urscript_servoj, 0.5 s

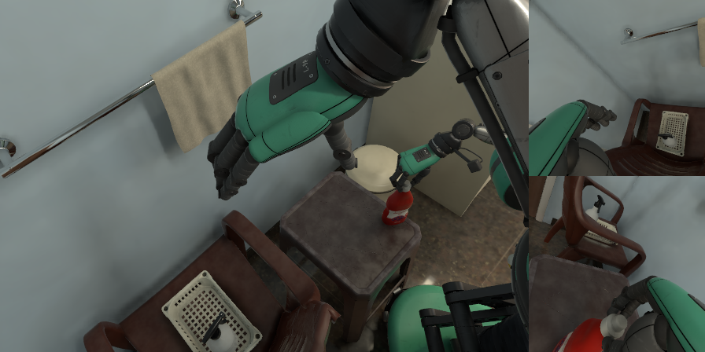R joints -49 4 53 132 82 -61 -58, 205 -417 706, 10 4 -99, 96 25 10, 22, tips 15 28 124, 24 66 125, 6 65 125, -10 40 60, -21 39 55. L joints 151 -8 -78 31 -92 107 -139, 512 -44 1329, -3 -1 -100, -100 0 3, 96, tips 15 12 123, 21 -106 124, 4 -106 125, -13 -107 122, -28 -104 102. Torso joints 171. Camera 495 170 1611, 12 -57 -81, -99 -4 -12
servoj([-0.8485, 0.0785, 0.9296, 2.2951, 1.4373, -1.0585, -1.0114]) # right
rq_move(196) # right
set_thumb([0.015, 0.028, 0.124]) # right
set_index([0.024, 0.066, 0.125]) # right
set_middle([0.006, 0.065, 0.125]) # right
set_ring([-0.010, 0.040, 0.060]) # right
set_little([-0.021, 0.039, 0.055]) # right
servoj([2.6414, -0.1351, -1.3555, 0.5464, -1.6010, 1.8598, -2.4344]) # left
rq_move(0) # left
set_thumb([0.015, 0.012, 0.123]) # left
set_index([0.021, -0.106, 0.124]) # left
set_middle([0.004, -0.106, 0.125]) # left
set_ring([-0.013, -0.107, 0.122]) # left
set_little([-0.028, -0.104, 0.102]) # left
set_torso([0.171])

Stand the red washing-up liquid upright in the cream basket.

servoj([-0.8435, 0.1226, 0.9650, 2.3533, 1.4263, -1.0824, -0.9044]) # right
rq_move(238) # right
set_thumb([0.020, 0.064, 0.108]) # right
set_index([0.021, 0.047, 0.118]) # right
set_middle([0.005, 0.048, 0.117]) # right
set_ring([-0.010, 0.041, 0.057]) # right
set_little([-0.021, 0.041, 0.052]) # right
servoj([2.6407, -0.1321, -1.3551, 0.5515, -1.6006, 1.8599, -2.4322]) # left
